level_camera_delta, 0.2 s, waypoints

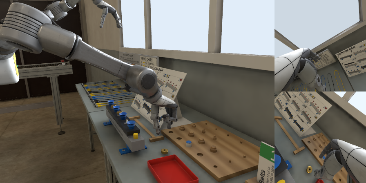R 83 325 721, 0 100 -1, 77 0 64, 26, tips 14 21 134, 16 80 136, 7 47 80, -11 43 71. L -159 -91 1338, 0 100 0, -84 0 -54, 104, tips 9 10 133, 25 -112 135, 6 -113 135, -11 -113 131. Camera 415, -1 24 97, 100 5 0

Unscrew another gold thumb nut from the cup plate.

R485459517500507500500t500500500i500500500m500500500r500501499 L500500500500500500500
